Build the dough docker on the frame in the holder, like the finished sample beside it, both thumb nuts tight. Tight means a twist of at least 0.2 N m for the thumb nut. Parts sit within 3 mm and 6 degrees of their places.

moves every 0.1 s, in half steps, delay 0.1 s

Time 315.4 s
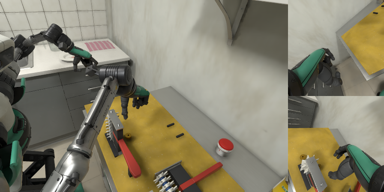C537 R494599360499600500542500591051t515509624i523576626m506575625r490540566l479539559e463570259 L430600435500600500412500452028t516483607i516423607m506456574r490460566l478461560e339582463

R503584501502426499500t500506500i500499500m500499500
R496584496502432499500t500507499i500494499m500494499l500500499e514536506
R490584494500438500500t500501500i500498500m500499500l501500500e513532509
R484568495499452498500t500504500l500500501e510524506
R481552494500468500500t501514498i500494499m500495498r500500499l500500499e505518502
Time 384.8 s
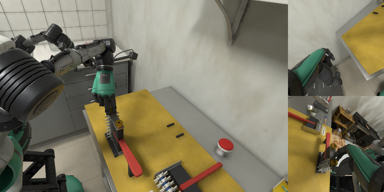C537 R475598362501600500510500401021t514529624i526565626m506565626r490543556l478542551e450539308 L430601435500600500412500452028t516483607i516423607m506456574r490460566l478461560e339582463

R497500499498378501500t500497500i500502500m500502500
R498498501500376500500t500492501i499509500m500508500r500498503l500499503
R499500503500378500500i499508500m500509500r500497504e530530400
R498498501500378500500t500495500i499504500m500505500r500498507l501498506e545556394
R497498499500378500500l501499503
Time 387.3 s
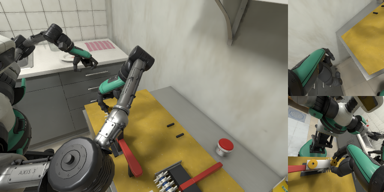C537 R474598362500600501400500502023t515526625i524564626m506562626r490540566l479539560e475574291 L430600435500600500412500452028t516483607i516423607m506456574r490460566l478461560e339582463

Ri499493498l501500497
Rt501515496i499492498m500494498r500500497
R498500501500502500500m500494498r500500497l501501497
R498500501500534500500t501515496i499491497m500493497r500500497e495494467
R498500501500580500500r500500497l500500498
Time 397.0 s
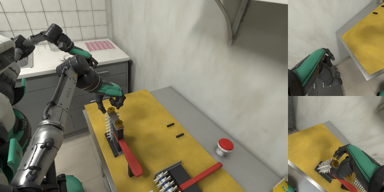C537 R473598363500600499570501571038t515520624i524573625m506573625r490541565l479539559e461561263 L430600435500600500412500452028t516483607i516423607m506456574r490460566l478461560e339582463

R501500497501384502500r500499501e513550482
R503500496500384504500
R502498499500384504500
R500500500500382504500e533512553
R500502500499380503500
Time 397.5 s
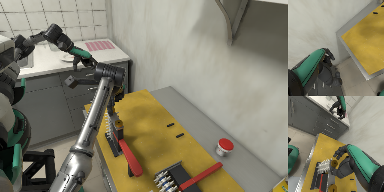C537 R474598362502600500473501596038t515520624i524573625m506573625r490540566l479539560e465573260 L430600435500600500412500452028t516483607i516423607m506456574r490460566l478461560e339582463

R500502500499378503500t500504500i500496500m500496500
R500500500499376503500e535504605
R500500500497388504500t500504500i500496500m500496500
R500498500497412504500t500504500i500496500m500496500e514498580
R499500498497440504500i500496500m500496500
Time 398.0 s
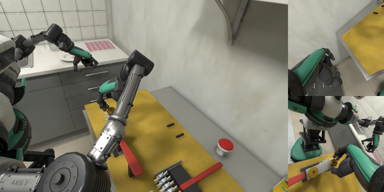C537 R474598362501600501403501525029t515525624i524569625m506568625r490540566l479539560e474575282 L431600435500600500412500452028t516483607i516423607m506456574r490460566l478461560e339582463

R497500499496466502500t500503500i500496500m500496500
R497502499498484501500t500504500i500496500m500496500
R498498501498494501500t500499500i500496500m500496500
Ri500496500m500496500
Rt500504499i500499500m500499500
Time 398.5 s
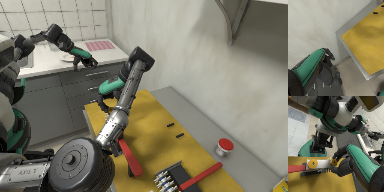C537 R474598362500600500400500502022t515526625i524563625m506562625r490540566l479539560e475575290 L431600435500600500412500452028t516483607i516423607m506456574r490460566l478461560e339582463

R499500498t501513497i499497499m500497498r500500498l500501498
R500500500500514500500t502521495i499494498m500494497r500500497l501500497
R500500500500556500500t502521494i498492497m500492496r500500497l501500497e492494448
R498500501500596500500t502520494i498490497m500491497r500500497l501501497
R498498501500614500500r500500497l501500497
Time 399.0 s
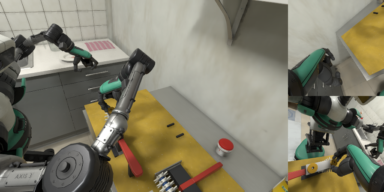C537 R474598362500600500404500529018t515529624i523563625m506561625r490540563l479539557e474574286 L431601435500600500412500452028t516483607i516423607m506456574r490460566l478461560e339582463

R498498501502618499500i499490497r500500497l500500498e470498401
R499500503502620499500r500500497l500500498
R497500504502618499500
R497500504502618499500t503521494r500501498l500501498e461486437
R497500504502618499500
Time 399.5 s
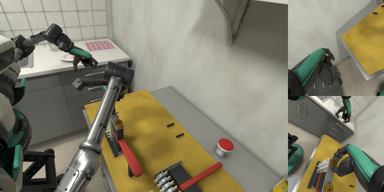C537 R475598362500600499478501598018t514528624i524562625m507561625r490540558l479540553e467574263 L430600435500600500412500452028t516483607i516423607m506456574r490460566l478461560e339582463

R496500504502616499500
R496500504500614500500t505521493i498492497r499501499l500501499
R497500504500616500500e488440529
R498500505499618498500
R496500504499618498500r500501499e487416576
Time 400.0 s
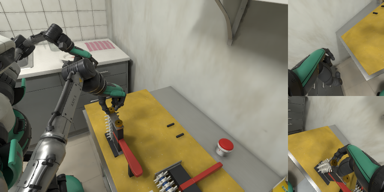C537 R475598362499600500574501567018t513528624i523562625m507561625r490541557l478541551e461565259 L431600435500600500412500452028t516483607i516423607m506456574r490460566l478461560e339582463

R496500506499618498500
R498500505499618498500e482426606
R498500505497620499500
R498500505497620499500t507520494i499491497m499491496r500501500e481452613
R498500505497618499500
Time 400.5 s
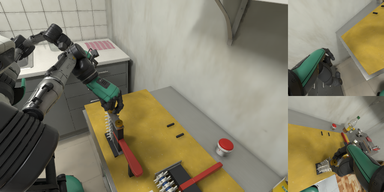C537 R474598361499600501594501467018t513529624i523563625m506562625r490542556l478541551e457546282 L430600435500600500412500452028t516483607i516423607m506456574r490460566l478461560e339582463

R498500505497618499500e483480596
R497500504498618501500t503513496i499492498m500493497e473480590
R497500504498618501500t499503499i500497499m500498499e473486576
R498500505498596501500t498499500i499500500m500501500e476490559
R500500504500512500500t498498500i499501500m500501500
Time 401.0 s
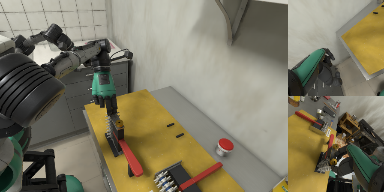C537 R474598362500600500518500402019t515529624i524565625m506563625r490543556l478541551e451540305 L430600435500600500412500452028t516483607i516423607m506456574r490460566l478461560e339582463

R501500502500428500500t500498500i500501500m500501500
R499500503500386500500t500497500i500501500m500502500e498490438
R500498504500376500500t500494500i500505499m500508500r500499502l500499501
R500498504500376500500t500494500i500507499m500510499r500498504l500499503
R500498504500378500500m501508499r500499503e535540397
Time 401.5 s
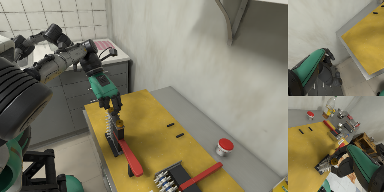C537 R474598363499600500578501438031t514524624i524570625m506570625r490542557l478541552e450538297 L430600435500600500412500452028t516483607i516423607m506456574r490460566l478461560e339582463

R498498501500378500500i500502500m501503500r500499506l501499505e551570392
R497500499502378499500m500499501
R499500498502378499500i500499501r500499505l500500503
R497500499502378499500r500500502l500500502
R497500499500382500500i500499500r500500502e510578421
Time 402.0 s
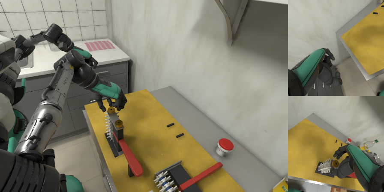C537 R474598363500600499590500543037t514521624i524574626m506574626r490540565l478540558e460555270 L430600435500600500412500452028t516483607i516423607m506456574r490460566l478461560e339582463

R499500498501384502500r500500501
R501500497501384502500l500500501
R501500497501384502500
R501500497501382502500
R502500499500378504500
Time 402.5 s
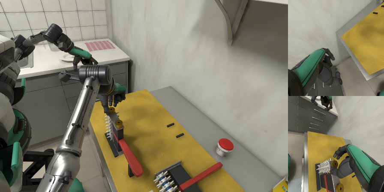C537 R474598362502600499506501600037t514521624i524573625m506573626r490540566l478539559e463572258 L430600435500600500412500452028t516483607i516423607m506456574r490460566l478461560e339582463

R502502499500376504500
R500500500500376504500t501501500i500498500m500497499
R499500498499378503500t501504500i500495500m500494499e536506598
R497500499499380503500m500495500
R498500501497400504500t500503500i500495500m500496500e516498590
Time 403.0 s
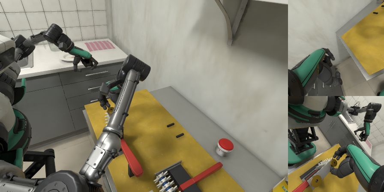C537 R474598362502600501414501551031t515523624i524569625m506569625r490540566l478539559e472577275 L431601435500600500412500452028t516483607i516423607m506456574r490460566l478461560e339582463

R500500500496426502500t500503500i500495500m500496500
R499498498496454502500i500495500m500495500
R499500498498474501500t500503500i500495500m500496500
R500500500498488501500t500499500i500501500m500496500
R500500500i500501500m500495500
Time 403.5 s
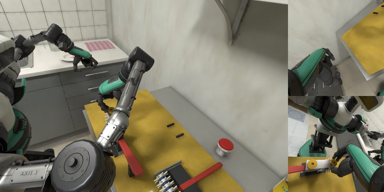C537 R474598362500600501400500503022t515526624i524564626m506563625r490540566l478539559e475577291 L430600435500600500412500452028t516483607i516423607m506456574r490460566l478461560e339582463

Rt500502500i499497499m500499500
Rt500509498i499493498m500497498r500500498l501500499
R500500500500506500500t500510498r500500497l501500497
R500500500499542498500t501511498i499493499m500496498r500500497e495498462
R500500500499586498500t501512497i499493498m500496498r500500497l501500497
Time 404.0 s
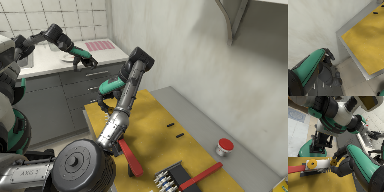C537 R474599362500600500400500507020t515527624i524563625m506561624r490540564l479539557e475577291 L430600435500600500412500452028t516483607i516423607m506456574r490460566l478461560e339582463

R500498500500612500500t502513497i499492498r500500497e480498398
R500498500503618501500t502514496i498491497m500495498r500500497l500500498
R501498502502618499500t504517495i498491497r500500497l500500498
R499500503502618499500t504518495i498490497m500494498l500500498e461490414
R499498503502618499500r500501497l500501498
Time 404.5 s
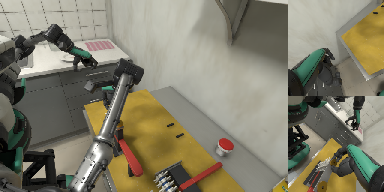C537 R475599362501600499452501588018t514528624i524562625m506560624r490540559l479540554e470576269 L431600435500600500412500452028t516483607i516423607m506456574r490460566l478461560e339582463

R496498502502616499500t505519494l500501498
R496500502502616499500
R496500502502616499500r499501499l500501499e479460493
R496500502500618500500
R496498502499618498500
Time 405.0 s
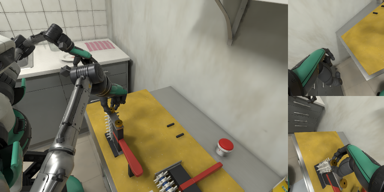C537 R475599362499600500553500585018t513528624i524562625m506560624r490541557l478541551e462570258 L431600435500600500412500452028t516483607i516423607m506456574r490460566l478461560e339582463

R497498504499618498500t507518495i498490497r500502499e497426569
R496498504499618498500
R496498504497618499500e490424604
R496500504497616499500t508518494
R496498506497598499500
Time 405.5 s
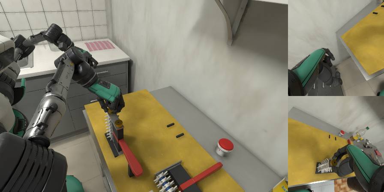C537 R475598361499600501600501494018t512529624i524562626m506561625r490543556l478541551e461553275 L431600435500600500412500452028t516483607i516423607m506456574r490460566l478461560e339582463

R496498506497576499500e488470573
R498498505497562499500
R498498505498560501500t508516495i498487495m499492496e475470553
R496498504498560501500
R496498504498560501500e481482547
